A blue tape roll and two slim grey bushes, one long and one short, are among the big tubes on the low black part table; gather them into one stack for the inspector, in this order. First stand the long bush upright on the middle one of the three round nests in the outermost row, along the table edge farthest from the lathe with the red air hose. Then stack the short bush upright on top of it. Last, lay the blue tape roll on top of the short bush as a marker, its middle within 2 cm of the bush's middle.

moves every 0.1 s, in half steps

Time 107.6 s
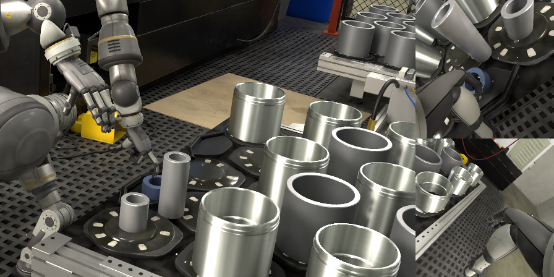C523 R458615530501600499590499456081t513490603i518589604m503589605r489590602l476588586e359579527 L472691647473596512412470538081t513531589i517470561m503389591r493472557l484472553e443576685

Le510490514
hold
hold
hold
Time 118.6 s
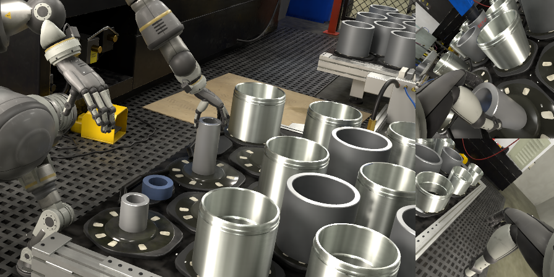C523 R458615530501600499590499457081t513490603i518589604m503589605r489590602l476588586e359579527 L524671685501600498401501486063t513499604i518424605m503423606r489428602l476428592e451568693

Lt500499500i500499500l500498500
Lt500501500i500497500m500497500r500496500l500497500
Lt500504499i500492500m500494500r500494500l500493499
L500500500t500509499m500491500r500491500l500491497
L500496500t500509499i499492499m500489499r500490500l500491496
L500478500t500508499i499491497m500489497r500491500l500491496
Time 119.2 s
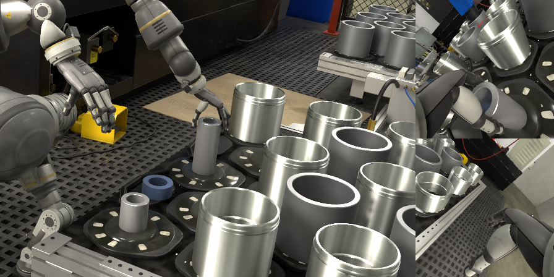C523 R458615530501600499590499457081t513490603i518589604m503589605r489590602l476588586e359579527 L524671685501600498401501486080t513506604i518415605m503413606r489418603l476419589e451568693

L501458498t500507498i500489495m500489495r500489498l500492495
L492448480500504500500t500508497i500488494m500489494r500489496l500492495
L479452457500510500500t499509495i500488493m500489493r500490495l501492495
L466470432500518500500t499509495i500491494m500491494r500491495l500491493
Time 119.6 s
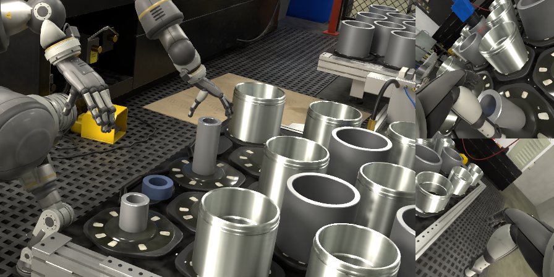C523 R458615530501600499590499456081t513490603i518589604m503589605r489590602l476588586e359579527 L522661681501600498401501489081t513516600i518401599m503399599r489405599l476408583e448561702

L456490411500522500500i500496496m500496496
L451500401500524500500t501503498i500499499m500499499e487510494
L451500401500526500500i500501501m500502501
L451500401500526500500i500502502m500502502
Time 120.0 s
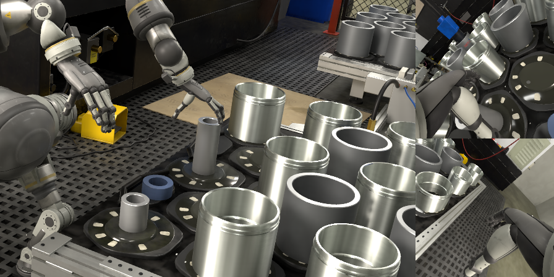C523 R458615530501600499590499457081t513490603i518589604m503589605r489590602l476588586e359579528 L512660661501600498400501507081t513522597i518397595m503396596r489399596l477404579e445563701

L448502398500524500500i500503502m500503502
L448500398500522500500m500503502
L449500396500522500500e496524473
L451502397500524500500
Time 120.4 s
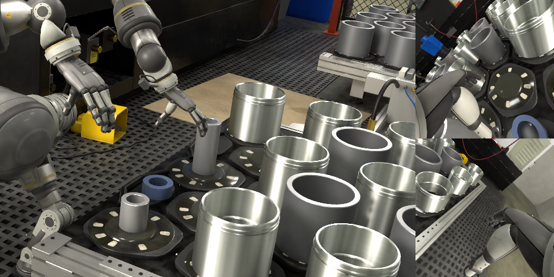C523 R458615530501600499590499457081t513490603i518589604m503589605r489590602l476588586e359579528 L501660639501600498403501524081t513522597i518399597m503399598r489399596l477403579e443568696

L454506398500524500500
L450514399499524502500
L447522400500524500500
L449530402500524500500
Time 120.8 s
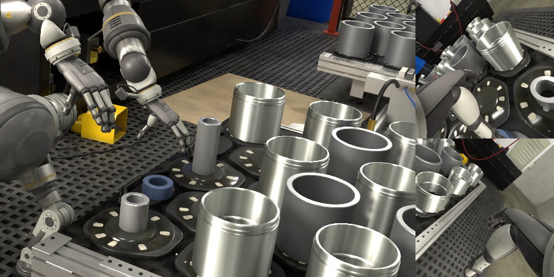C523 R458615530501600499590499457081t513490603i518589604m503589605r489590602l476588586e359579528 L492662619500600498408501538081t513522597i518400597m503399598r489399596l477403579e441575686

L450534405500526500500e500532437
L456538413500524500500
L464538426500520500500
L475540449500514500500
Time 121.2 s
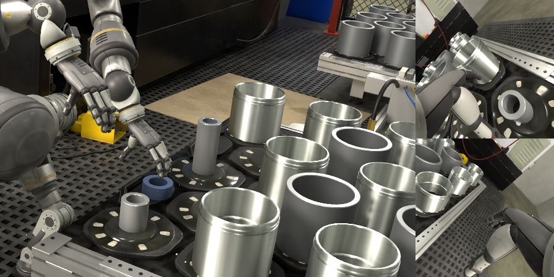C523 R458615530501600499590499457081t513490603i518589604m503589605r489590602l476588586e359579528 L481671598500600499417501556081t513522597i518400597m503399598r489399596l477403579e440582673

L489542475500506500500
L496536492
L498524499
L499510502
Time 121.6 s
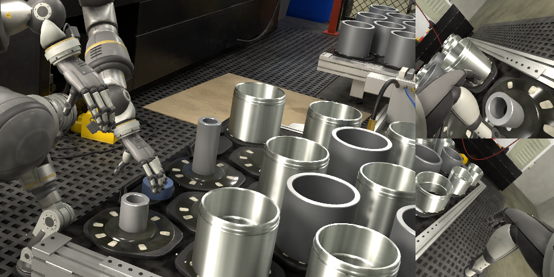C523 R458615530501600499590499456081t513490603i518589604m503589605r489590602l476588586e359579527 L480678595500600499418501558081t513522597i518400597m503399598r489399596l477403579e439584665

hold
hold
L500516500t499499501i500502501m500501501r500503501l500502502
L500530500t500495503i500505503m500504503r500506503l500505504
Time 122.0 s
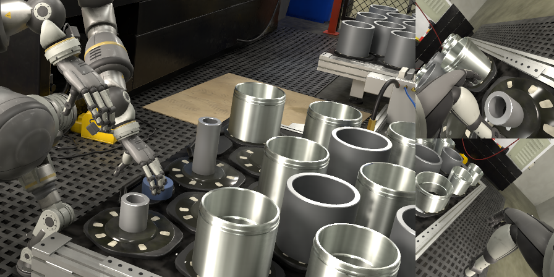C523 R458615530501600499590499456081t513490603i518589604m503589605r489590602l476588586e359579527 L480680595500600499418501558081t513522597i518400598m503400598r489400596l477404579e438585664

L500538500
L504540501t500496502i500504503m500505503r500504503l500504503
L502536501i500504503m500505503r500503502l500504503
L500528500i500505503m500505503r500504503l500505503
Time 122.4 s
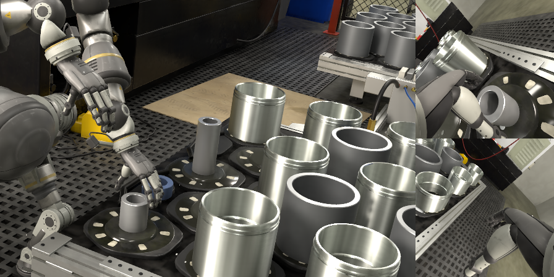C523 R458615530501600499590499457081t513490603i518589604m503589605r489590602l476588586e359579528 L480687595500600499418501558081t513517600i518405601m503404602r489405599l477409583e436586656

L500520500t500498501i500507503m500505503r500505502l500505503
L500514500t500497502i500506503m500505502r500505502
L500508500t500496502m500505501r500505501l500501501
Lt500495502i500502501m500505500r500505500
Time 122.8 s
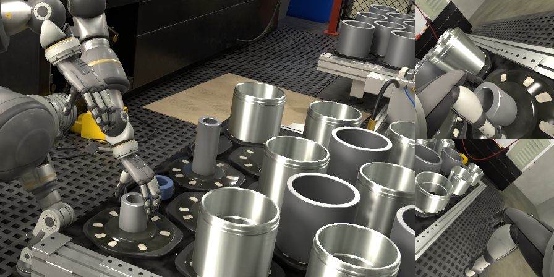C523 R458615530501600499590499457081t513490603i518589604m503589605r489590602l476588586e359579528 L480691595500600499418501558081t512514602i518412605m503412605r489412602l477414587e435587651

Lt500495502i500503501m500505500r500505500
L499500502i500506501m500505500r500505500l500502501
Lt500498501i500505500m500505500r500505500l500503502
Lt500498501i500504500m500505500r500505500
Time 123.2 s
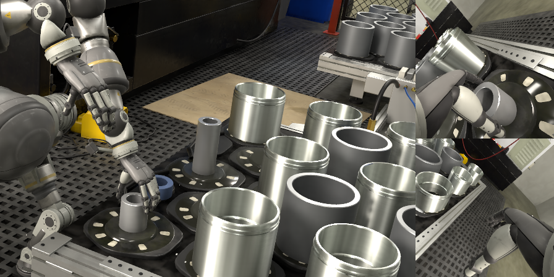C523 R458615530501600499590499457081t513490603i518589604m503589605r489590602l476588586e359579527 L480691595500600499418501558079t513509603i517418606m503418605r489418602l477416588e435587651

Lt500496501i500503499m500505500r500505500l500502501
Lt500492501i500504500m500505500r500505500l500504502
Li500504500m500501500r500505500l500504502
Lt500495500i500505500m500499500r500505500l500505502
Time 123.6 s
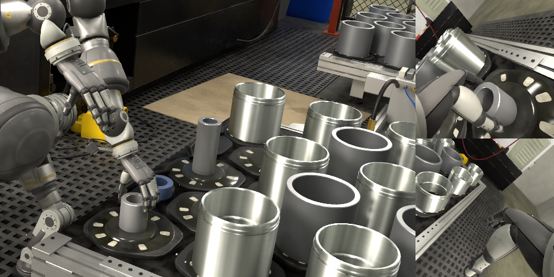C523 R458615530501600499590499457081t513490603i518589604m503589605r489590602l476588586e359579527 L480691595500600499418501558068t513502605i517423605m503421605r489425602l477420590e435587651

Lt500496500i500505500m500499500r500505500l500504502
Lt500496500i500499500r500505500l500504501
Lt500496500i500499500r500505500l500505501
Lt500501500i500501500r500501500l500503500
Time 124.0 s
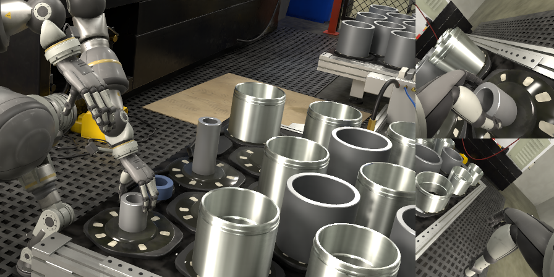C523 R458615530501600499590499457081t513490603i518589604m503589605r489590602l476588586e359579527 L480691595500600499418501558064t513498605i517424605m503420605r489430602l477427592e435587651

Lt501483500i500511500m500505500r500498500l500498499
Lt502465495i500520499m500510500
Lt504452487i499527497m500514499
Li499527496r500503500
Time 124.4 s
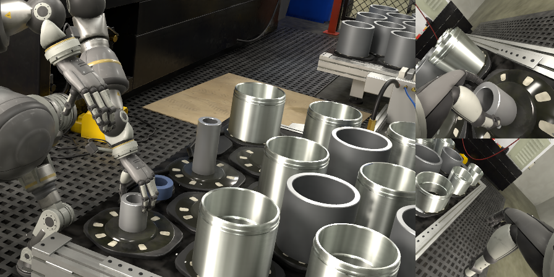C523 R458615530501600499590499457081t513490603i518589604m503589605r489590602l476588586e359579527 L480691595500600499418501558058t512494605i518425605m503422605r489429602l478429593e435587652

Lt504454486i499530495m501516498r500507499l499499499
Li499531495l499500499
L503488499l499499499
L502466501r501505500l499498498e518492546
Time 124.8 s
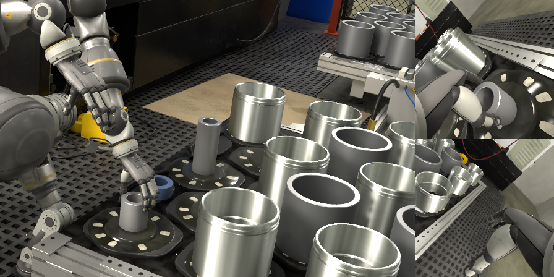C523 R458615530501600499590499457081t513490603i518589604m503589605r489590602l476588586e359579528 L480690595500600499418501558057t513494605i518425605m502422605r489431602l478431593e435587653

L506442508500496500500
L509424524500492500500
L514416539500486500500
L522410548500482500500
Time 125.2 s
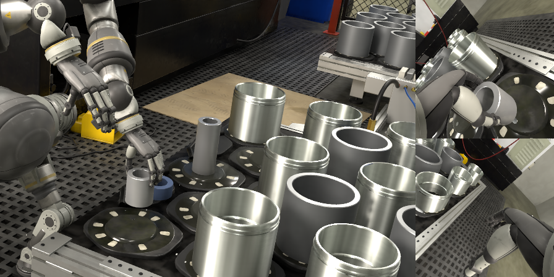C523 R458615530501600499590499457081t513490603i518589604m503589605r489590602l476588586e359579528 L482674601500600499414501551057t513494605i518425605m502422605r489431602l477429591e438583670

L524406553500482500500e512466584
L526404555498482499500e515462581
L529408558498480499500e513458574
L533414564500478500500r500503500e512456570
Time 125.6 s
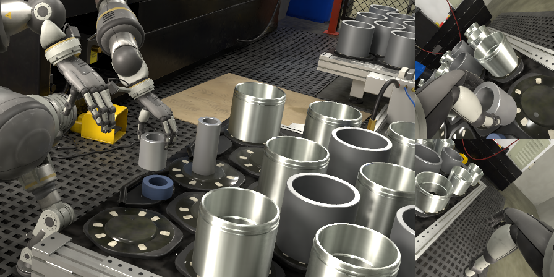C523 R458615530501600499590499457081t513490603i518589604m503589605r489590602l476588586e359579528 L488654614500600499408501538057t513494605i518425605m502422605r489431602l477429591e440575687

L537424572500478500500e514454564
L541438579500478500500
L547452586500478500500t503455485m502516498r501504499
L551466593500478500500
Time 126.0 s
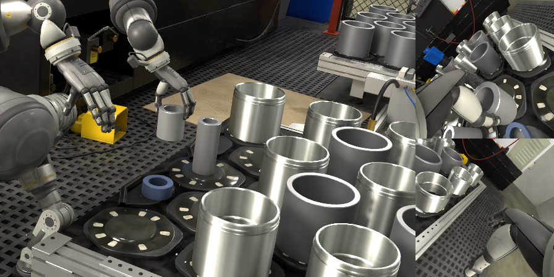C523 R458615530501600499590499457081t513490603i518589604m503589605r489590602l476588586e359579527 L497643632500600499403501522057t513494605i519425605m503422605r489431602l477429591e443565700

L551482600500480500500e514450545
L551492604500480500500e516450541
L549496603500480500500e514456534
L550498601501480498500e512462527
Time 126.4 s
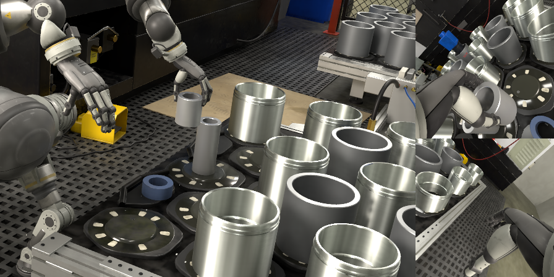C523 R458615530501600499590499457081t513490603i518589604m503589605r489590602l476588586e359579527 L508641653500600499400500508057t513494605i519425605m503422605r489431602l477429591e446555709

L553502600501480498500e513466519
L553504600500480500500
L549504597500480500500
L545506591500480500500
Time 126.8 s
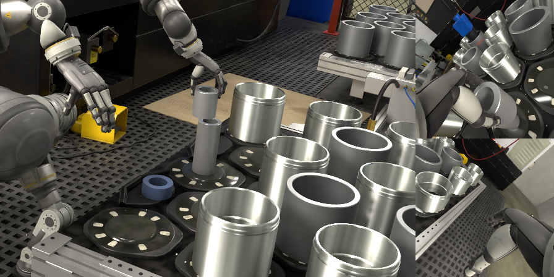C523 R458615530501600499590499457081t513490603i518589604m503589605r489590602l476588586e359579528 L518643675501600499400501493057t513494605i519425605m503422605r489431602l477429591e448549712

L536510574500484500500
L526516549501490498500
L514522526
L504522512500498500500
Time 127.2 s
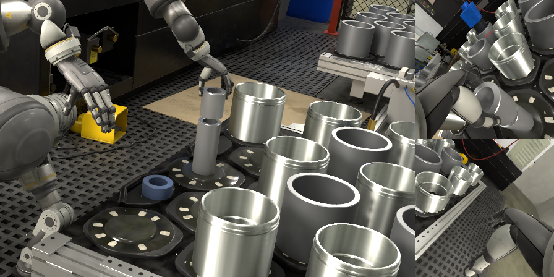C523 R458615530501600499590499457081t513490603i518589604m503589605r489590602l476588586e359579528 L523646684501600499401501487057t513494605i519425605m503422605r489431602l477429591e449550711

L499514504
L500504500
hold
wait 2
L499498502
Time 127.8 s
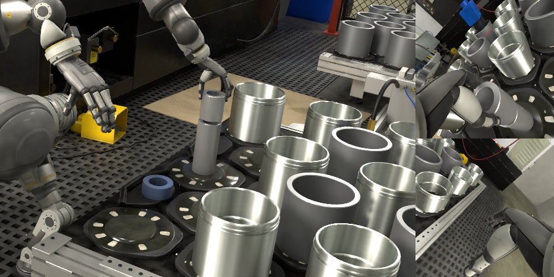C523 R458615530501600499590499457081t513490603i518589604m503589605r489590602l476588586e359579528 L523648684501600498401501486057t513494605i519425605m503422605r489431602l477429591e449552710

L499502504
L500504506
L500504506501500498500
L501504504
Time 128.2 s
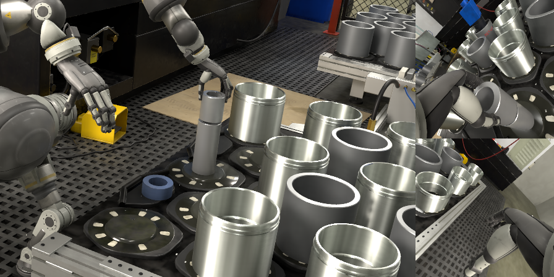C523 R458615530501600499590499457081t513490603i518589604m503589605r489590602l476588586e359579528 L523649685501600499401501486057t513494605i519425605m503422605r489431602l477429591e448552709

L499504502
L500504500
L500506500
L500506500
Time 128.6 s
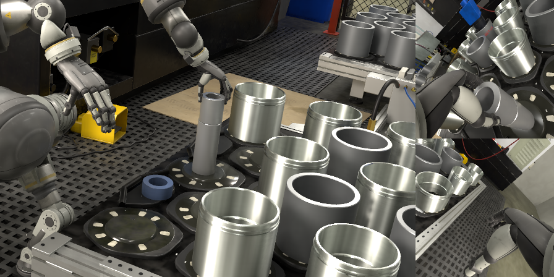C523 R458615530501600499590499457081t513490603i518589604m503589605r489590602l476588586e359579528 L523651686502600499401502486057t513494605i519425605m503422605r489431602l477429591e448554708

L498506499
L498510499
L500498500
hold
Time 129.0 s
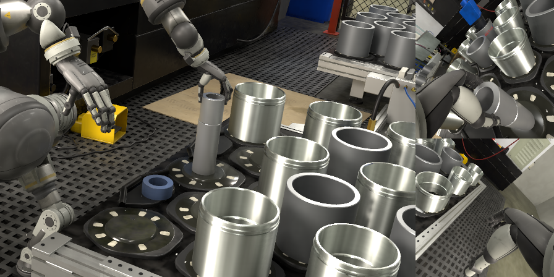C523 R458615530501600499590499457081t513490603i518589604m503589605r489590602l476588586e359579528 L523651686502600499401501486057t513494605i519425605m503423605r489431602l477429591e448554708

hold
hold
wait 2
L498502499t503466493i498522498m501511499r501503500
L498504499t501490500i499507500m501503500r500501500
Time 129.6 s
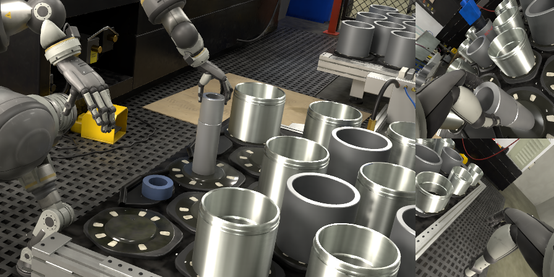C523 R458615530501600499590499457081t513490603i518589604m503589605r489590602l476588586e359579528 L523651686502600499401502486057t512494605i519425605m503423605r489431602l477429591e448554708

Lt500501500i500499500m500499500r500499500
Ll500499500
Li500499500r500499500l500498500
Lt500500499m500499500r500499500l500498500
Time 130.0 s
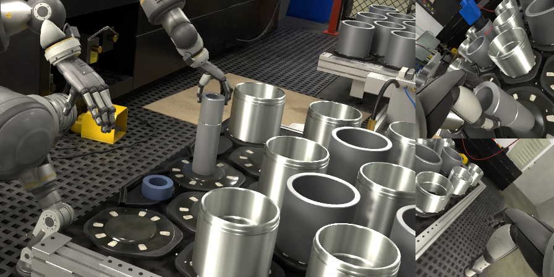C523 R458615530501600499590499457081t513490603i518589604m503589605r489590602l476588586e359579528 L523652686502600499401502486062t512496605i519422605m503420605r489429602l476428591e448554708

Lt500503499i500498500m500497500r500496500l500497500
Lt500506499i500494500m500493500r500491500l500493499
Lt500509500i499490499m501490500r500489500l500492497
L500496500t500510500i499490498m501490498r500490500l500492497
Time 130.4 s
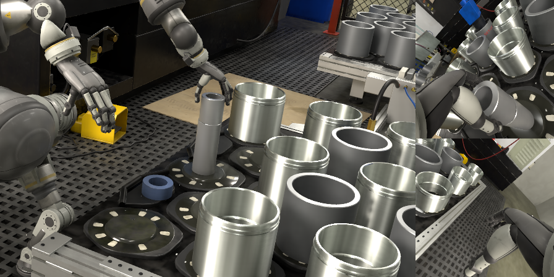C523 R458615530501600499590499457081t513490603i518589604m503589605r489590602l476588586e359579528 L523652686502600499401502486078t512503604i519413605m503411605r489419602l476420589e448554708

L501482498t500509499i499491496m500490496r500493500l500492496
L503466499t500508498i499491495m500490494r500491499l500491495
L502462501t501509496i500490494m500490493r500489497l500491494
L502464501498500499500t500510495i500489493m500489492r500488495l500492495
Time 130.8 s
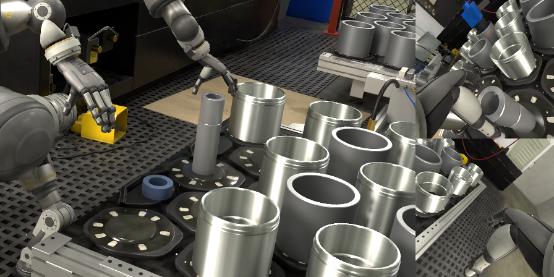C523 R458615530501600499590499457081t513490603i518589604m503589605r489590602l476588586e359579528 L523645685502600499401502486081t513515601i518402599m503399598r489407600l476409584e448550711

L500472500t499509495i500491494m500491494r500490494l500491493
L500478500t500506497i500495497m500495497
L500488500i500499499m500500499
Li500501501m500502501
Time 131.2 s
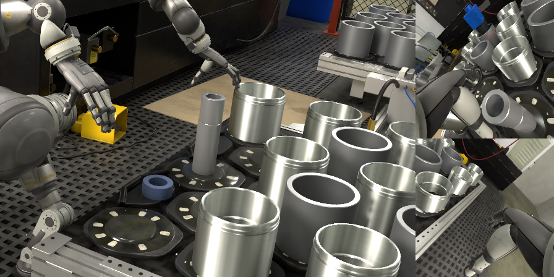C523 R458615530501600499590499457081t513490603i518589604m503589605r489590602l476588586e359579528 L523641685502600498401502486081t513522597i518396594m503393594r489399595l476402578e448546714

Li500502502m500502502
Li500503502m500502502
Li500503502m500502502
Lt500498501i500503503m500503502r500501501
Lt500495503i501506505m501505504r500517504l500507505
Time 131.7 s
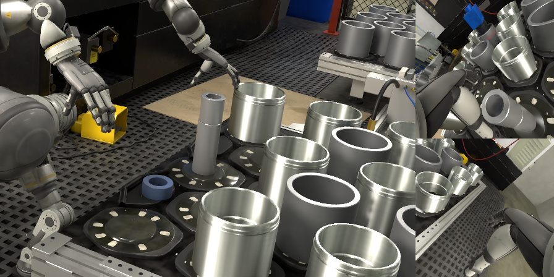C523 R458615530501600499590499457081t513490603i518589604m503589605r489590602l476588586e359579528 L523641685502600498401502486081t513522597i518399597m503396597r489399595l476402578e448546714

Lt501492504i502510506m501509506r501551496l502532511
Lt501491505i502511505m502512507r502562472l505558497
Lt502493503i501507503m501510505r502545458l505555470
Lt500496502m501506503r501517466l503530464
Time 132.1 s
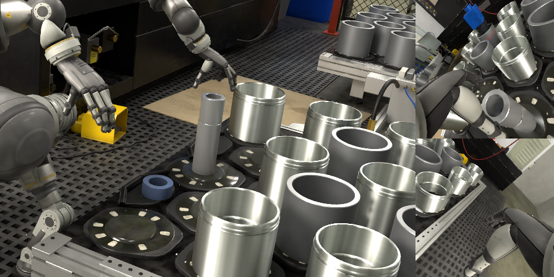C523 R458615530501600499590499457081t513490603i518589604m503589605r489590602l476588586e359579528 L523641685502600498401502486081t514512603i520410604m505408604r491464572l481461576e448546714

Lt499498501r501503488l501507477
Lr500500498l500500491
Lr500500498
L495500496t499497501i500506501m500503500r500500497l501500497
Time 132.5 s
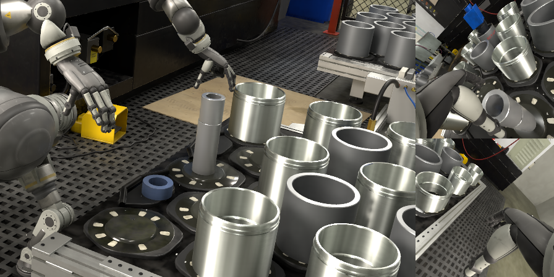C523 R458615530501600499590499457081t513490603i518589604m503589605r489590602l476588586e359579528 L523641685502600498401502486081t513511603i520411604m505410605r491466558l481467552e448546714

L482498483500502500500t499494501i500510501m500506500
L467498468501506503500t500492501i500512501m500509500
L447498450501508503500t500490500i500511500m500510500
L435500438501512503500t500490500i500510500m500511500e477504505
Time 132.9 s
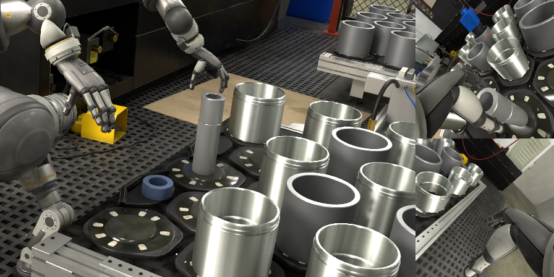C523 R458615530501600499590499457081t513490603i518589604m503589605r489590602l476588586e359579528 L516641679501600499401501490067t513502605i520424605m505420605r491466556l482467550e445546715

L427500429499514502500t500489500i500510500m500511500e478506503
L428502427501514504500t500489500i500505500m500511500
L426520431501516504500t500495500i500504500m500505500
L431542436501518504500t500496500m500504500
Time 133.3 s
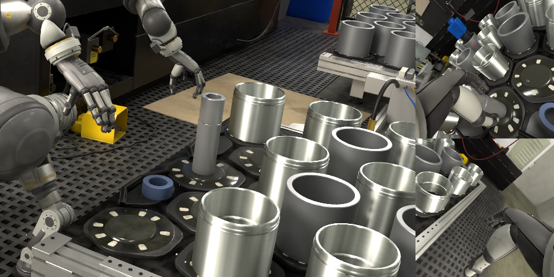C523 R458615530501600499590499457081t513490603i518589604m503589605r489590602l476588586e359579528 L501643664499600499400499500045t513490604i520433605m505432605r491466556l482467550e440550714

L440566446501518504500t500495500i500503500r500500499
L454582455499514502500t500501500i501500500m500501500
L462594462499512502500t500499500m500501500e476562447
L467598468501512503500i500499500
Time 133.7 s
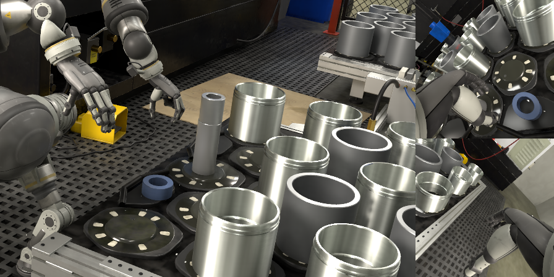C523 R458615530501600499590499457081t513490603i518589604m503589605r489590602l476588586e359579528 L491657654497600499401497510041t513488605i520435605m505434605r492467555l482467550e433563705

L472598471501514503500
L473596474499512504500
L478588478499510502500
L482578483501508503500
